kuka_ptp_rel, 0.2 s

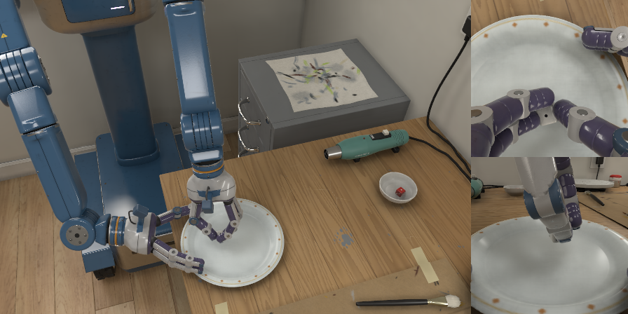R joints 80 -10 43 104 -67 -59, 667 97 32, 26 96 -14, 97 -25 8, 126, tips 0 -75 146, 12 74 147, -12 74 147. L joints 117 -12 76 3 -21 79, 691 137 56, 33 1 -94, -33 -94 -12, 4, tips 0 11 144, 12 -4 143, -12 -15 146. Torso joints 680. Camera 1182 30 823, -65 19 -73, 28 96 0

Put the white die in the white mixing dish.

L: PTP_REL {A1 0.90, A2 0.12, A3 0.47, A4 0.39, A5 -0.42, A6 -0.50}
L: GRIP(0.0)
